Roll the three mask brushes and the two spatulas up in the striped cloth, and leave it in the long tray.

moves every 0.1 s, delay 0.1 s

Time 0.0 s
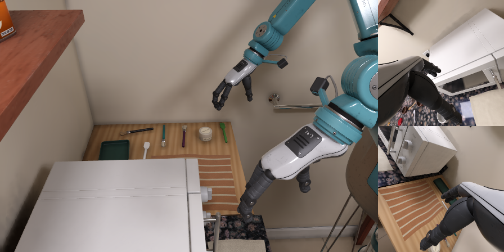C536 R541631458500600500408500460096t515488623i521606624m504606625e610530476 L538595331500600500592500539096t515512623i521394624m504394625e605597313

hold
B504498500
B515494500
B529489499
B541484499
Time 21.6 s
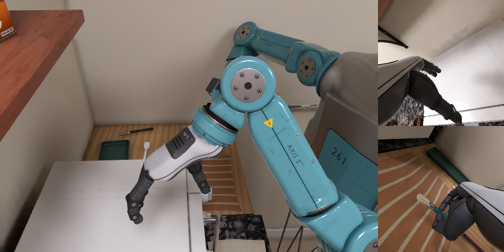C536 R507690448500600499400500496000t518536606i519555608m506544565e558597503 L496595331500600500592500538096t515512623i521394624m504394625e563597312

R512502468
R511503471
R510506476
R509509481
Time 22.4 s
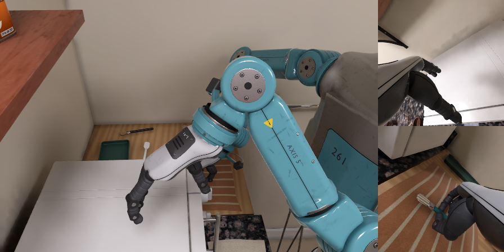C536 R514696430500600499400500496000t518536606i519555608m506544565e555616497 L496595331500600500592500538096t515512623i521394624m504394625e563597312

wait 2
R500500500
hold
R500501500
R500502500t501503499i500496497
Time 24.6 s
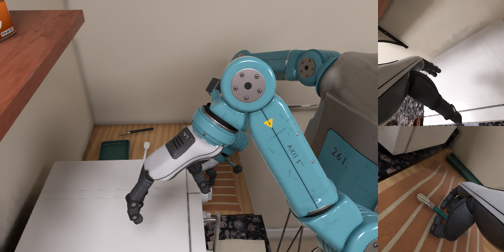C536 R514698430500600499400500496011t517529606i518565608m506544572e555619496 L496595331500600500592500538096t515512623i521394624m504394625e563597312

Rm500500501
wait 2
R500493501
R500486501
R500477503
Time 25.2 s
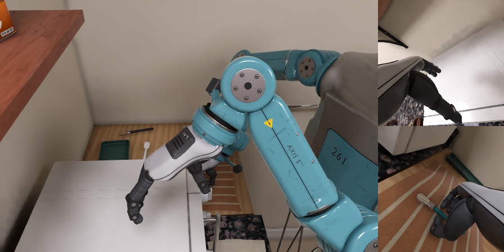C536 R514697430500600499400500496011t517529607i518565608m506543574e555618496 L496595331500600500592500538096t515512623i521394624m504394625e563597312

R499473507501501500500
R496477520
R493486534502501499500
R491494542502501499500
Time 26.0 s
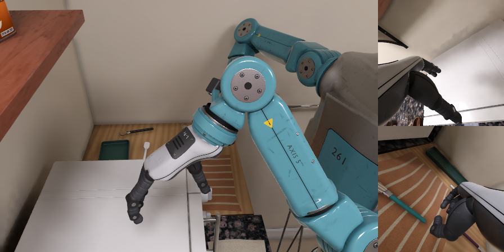C536 R509686452501600503400501498011t517529607i518565608m506543574e558592503 L496595331500600500592500538096t515512623i521394624m504394625e563597312

R489498545502501500500
R489498544502501500500
R489498544502501500500
R490499544502501500500
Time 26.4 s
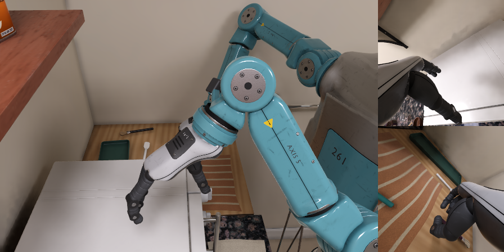C536 R505686472501600506400501500011t517529607i518565608m506543574e560581504 L496595331500600500592500538096t515512623i521394624m504394625e563597312

R491499543502502500500
R492499540503501500500
R492501534503501500500
R495507525
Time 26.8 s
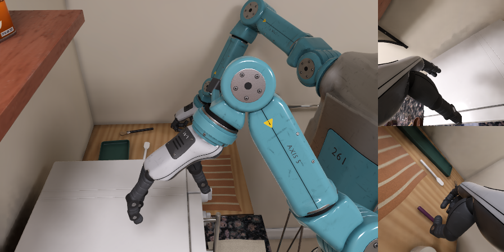C536 R501685490501600509400501502011t517529607i518565608m506543574e562577504 L496595331500600500592500538096t515512623i521394624m504394625e563597312

R498513516
R500515508
R500512503
R500507500
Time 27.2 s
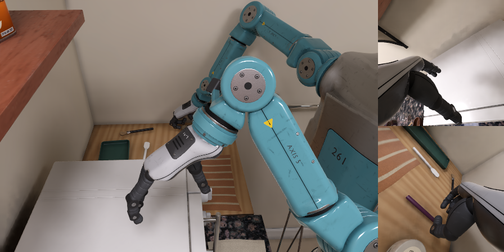C536 R500690498501599510400501502011t517529607i518565608m506543574e562581504 L496595331500600500592500538096t515512623i521394624m504394625e563597312

hold
hold
hold
R500503500
R500506500499500501500
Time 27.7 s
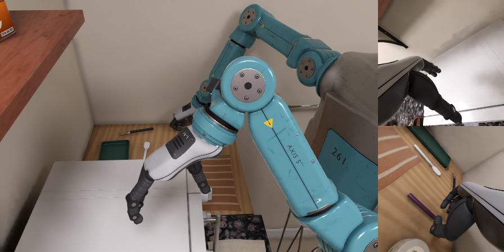C536 R500691498501599510400501502011t517529607i518565608m506543574e562583505 L496595331500600500592500538096t515512623i521394624m504394625e563597312

R500509501498499501500
R499511502
R499511502498500500500
R500510501498500500500
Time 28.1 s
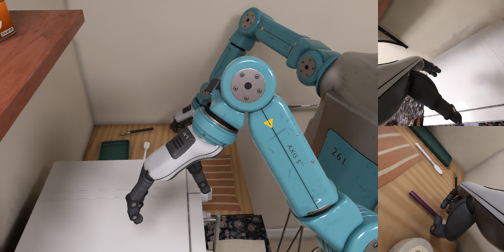C536 R500695498500600509400500501011t517529607i518565608m506543574e561586505 L496595331500600500592500538096t515512623i521394624m504394625e563597312

R500507501
R500505500
hold
hold
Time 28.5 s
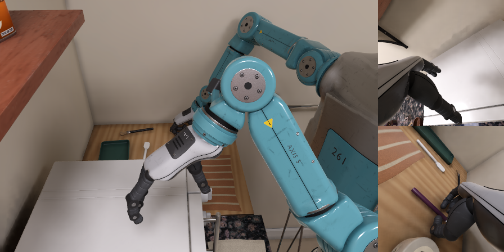C536 R500698499500600507400500501011t517529607i518565608m506543574e561589505 L496595331500600500592500538096t515512623i521394624m504394625e563597312

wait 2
R500501501
hold
R500502500
hold
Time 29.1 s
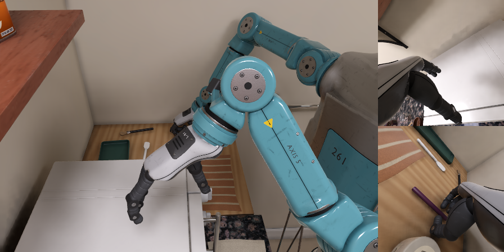C536 R500699499500600507400500501011t517529607i518565607m506543574e561589505 L496595331500600500592500538096t515512623i521394624m504394625e563597312

R500502500
hold
Ri499501501
Rt500499500
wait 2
Rt500505500i500496501
R500501500
Ri500495501
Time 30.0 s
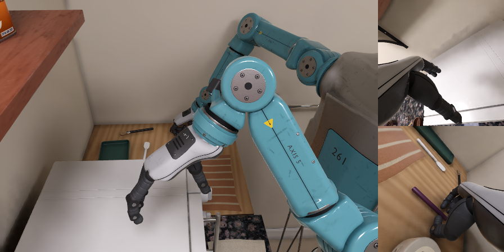C536 R500699499500600507400500501009t517530606i518564608m506543574e561590505 L496595331500600500592500538096t515512623i521394624m504394625e563597312

Ri501495500
Rt501502500i501495500
Ri501495500
Rt500503500i500495500
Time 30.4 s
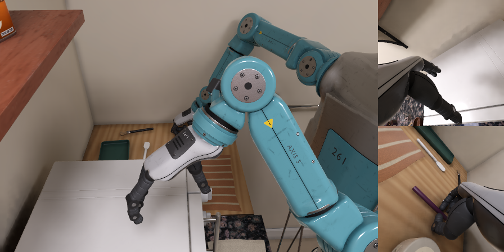C536 R500699499500600507400500501002t518534606i519558607m506543574e561590505 L496595331500600500592500538096t515512623i521394624m504394625e563597312

Rt500503500
Rt500500499i500500499
Rt500502498i500498498m500500497
hold
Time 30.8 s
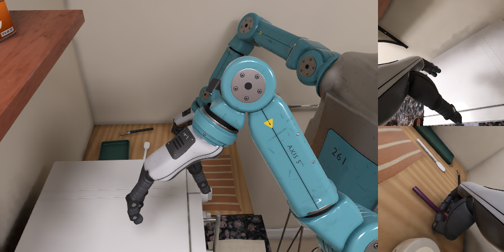C536 R500699499500600507400500501000t518534607i519556607m506543574e561590505 L496595331500600500592500538096t515512623i521394624m504394625e563597312

Rt500503498i500497499m500500497
Rm500500497
Rm500500497
Rt500502499m500500497
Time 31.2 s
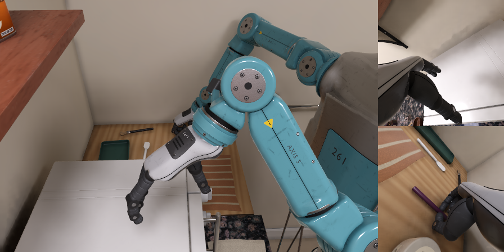C536 R500699499500600507400500501000t518535605i519556607m507544569e561590505 L496595331500600500592500538096t515512623i521394624m504394625e563597312

Rm500500497
hold
R500499500i501497499m500501498
R500497500
R500494500
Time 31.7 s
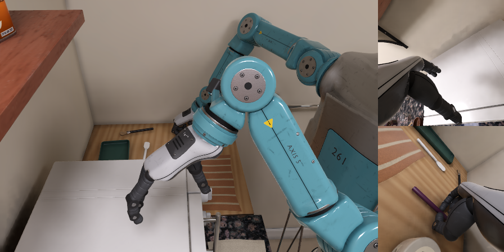C536 R500699499500600507400500501000t518535605i519556607m507544566e561589505 L496595331500600500592500538096t515512623i521394624m504394625e563597312

R500491500
R500490500
R501490500
R500491500
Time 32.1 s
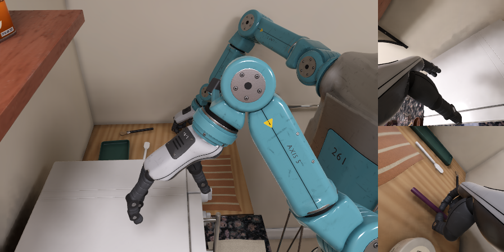C536 R500695499500600507400500501000t518535605i519555607m507545565e561587505 L496595331500600500592500538096t515512623i521394624m504394625e563597312

R500491500
R500493500
hold
hold
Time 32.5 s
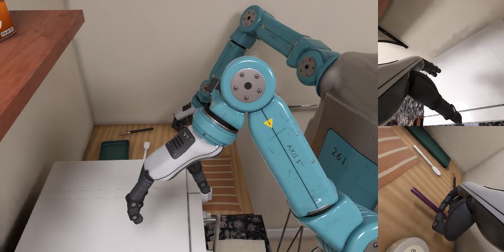C536 R500692499500600507400500501000t518535605i519555607m507545565e562583505 L496595331500600500592500538096t515512623i521394624m504394625e563597312

hold
R500500495
R501499489
R501498483500499500500
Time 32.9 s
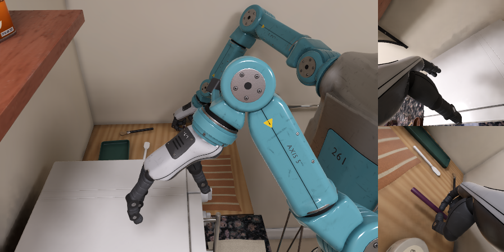C536 R500692498500600507400500501000t518535605i519555607m507545565e562583505 L496595331500600500592500538096t515512623i521394624m504394625e563597312

R500497478
R501496471499499500500t501503500i500496499m500500499
R503496465
R505495463500499500500
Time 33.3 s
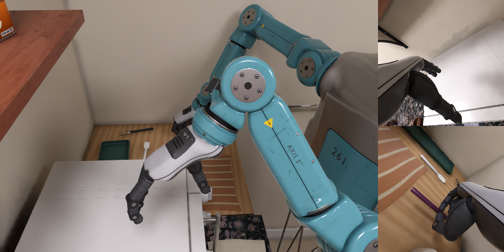C536 R500690489500600506400500500000t518535606i519555607m507545565e561583504 L496595331500600500592500539096t515512623i521394624m504394625e563597312

R506496462
R509498463500499500500
R512500463499499500500
R513500464499499500500
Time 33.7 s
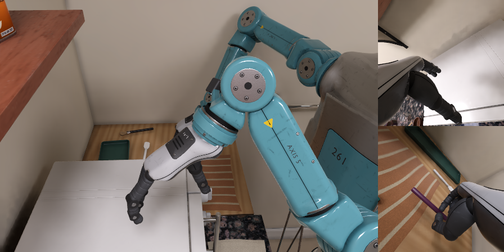C536 R503689473500600506400500499000t518535607i519555608m507545564e560585504 L496595331500600500592500539096t515512623i521394624m504394625e563597312

R513500464499499500500
R514500463499499500500
R515501463
R514501466
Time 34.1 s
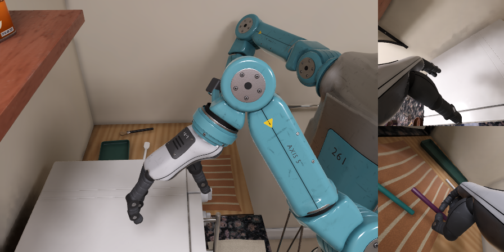C536 R509689457500600505400500498000t518535607i519555608m507545564e559592504 L496595331500600500592500538096t515512623i521394624m504394625e563597312

R513502470499499500500
R511504475
R510506481
R508509487
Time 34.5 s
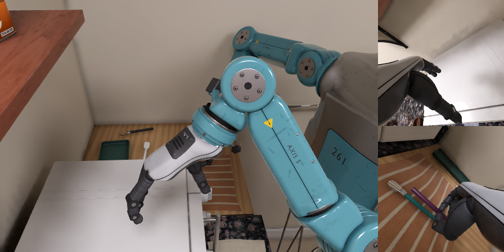C536 R514690444500600504400500497000t518535607i519555608m507545564e557602502 L496595331500600500592500538096t515512623i521394624m504394625e563597312

R505511493
R502511497
R500509499
hold
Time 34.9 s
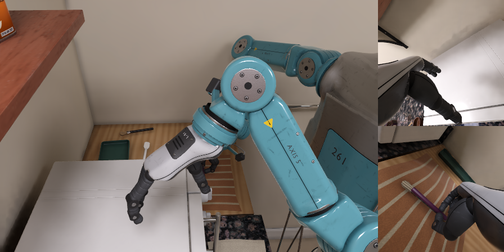C536 R516694440500600504400500496000t518535607i519555608m507545564e557608500 L496595331500600500592500538096t515512623i521394624m504394625e563597312

hold
hold
R501501500
R502501499
hold
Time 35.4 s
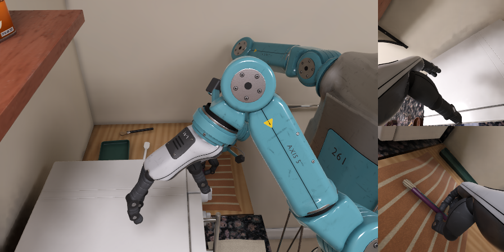C536 R516695440500600504400500496000t518535607i519555608m507545564e557609500 L496595331500600500592500538096t515512623i521394624m504394625e563597312

hold
hold
R500501500t500502499i500498499
Rt499500500i500499500
R500500500t500499500i500501500
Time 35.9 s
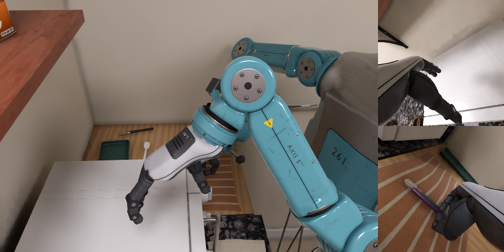C536 R517696440500600504400500496000t518535607i519555608m507545564e557609500 L496595331500600500592500538096t515512623i521394624m504394625e563597312

Rt500498500i500502500
Rt501498500i500503500
Rt500497500i499504500m500500501
Rt500493500i499509500m500499505
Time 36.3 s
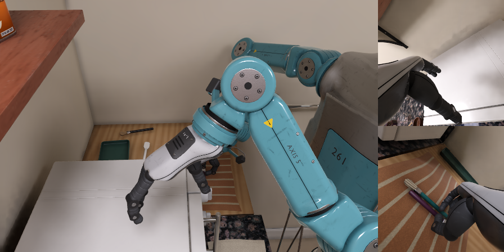C536 R517695440500600504400500496004t518532607i519558608m507545564e557609500 L496595331500600500592500538096t515512623i521394624m504394625e563597312

Rt500496500m500500506
Rm500500506
Rm500500505
hold
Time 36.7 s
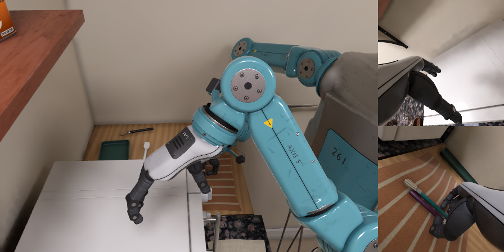C536 R517695440500600504400500496012t518528607i518566608m507544571e557609500 L496595331500600500592500538096t515512623i521394624m504394625e563597312

hold
R499493501
R498485502499500499500m500500501
R496478503498500499500
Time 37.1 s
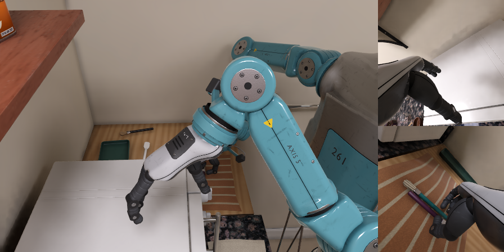C536 R517694440500600504400500496012t518528607i518566608m507544573e557609500 L496595331500600500592500538096t515512623i521394624m504394625e563597312

R493475504497500500500
R488478509497505500500
R482484515498510500500
R475490522499513500500
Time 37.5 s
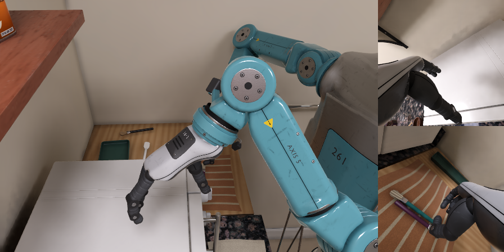C536 R513684443500600500400500501012t518528607i518566608m507544574e557599502 L496595331500600500592500538096t515512623i521394624m504394625e563597312

R471493528499516501500
R468495531499517501500
R466495531499517501500
R465494531500517500500
